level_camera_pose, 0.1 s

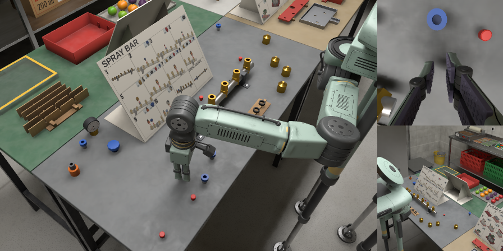R -12 792 523, 0 100 0, -25 0 -97, 17. Base. Camera 830, 0 75 67, 100 0 0
R497698381500600500475500403017 B500500500

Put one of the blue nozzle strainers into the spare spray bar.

R498695380500600500476500403041
